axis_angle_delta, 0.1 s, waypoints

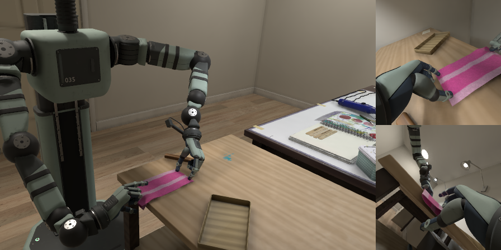R 507 -2 -9, 0 90 -43, 1 43 90, 53, tips 12 -5 104, 13 86 105, 5 36 62, -8 33 56. L 504 170 13, 0 -52 -85, -100 -1 0, 31, tips 13 -9 105, 13 -70 105, 6 -36 62, -8 -34 55. Camera 1144 -387 544, -69 61 -39, 64 76 5

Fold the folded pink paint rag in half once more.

right position: 0.1 0.7 0.1; rotation: -0.21 0.29 -0.94 0.7; gripper: 4.0; thumb: 0.0 1.1 0.0; index: 0.0 -0.9 0.1; middle: 0.0 0.0 0.0; ring: 0.0 0.0 0.0
left position: 0.0 0.0 -0.1; rotation: 0.92 0.27 0.28 0.1; gripper: 3.1; thumb: -0.1 0.0 0.0; index: 0.0 0.1 0.0; middle: 0.0 0.0 -0.1; ring: 0.0 0.0 0.0
